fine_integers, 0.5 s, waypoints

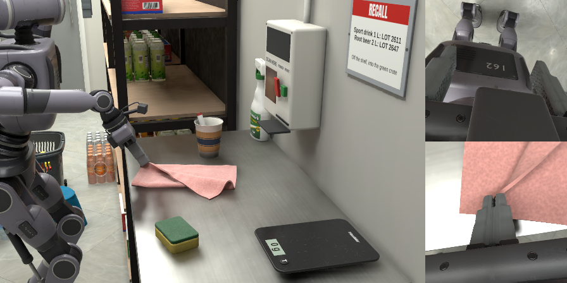R 414 -493 42, 51 -3 -86, -2 -100 2, 2. L 279 -24 415, 0 0 -100, 0 -100 0, 94. Camera 346 -1802 562, 19 92 -34, 98 -21 -1
41402,-49263,4165,30075,-188,8248,238,27870,-2372,41538,31414,4,-3,9400

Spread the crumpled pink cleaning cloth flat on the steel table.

41301,-46054,4205,29615,-2944,7995,0,27869,-2349,41535,31410,6,-4,9400
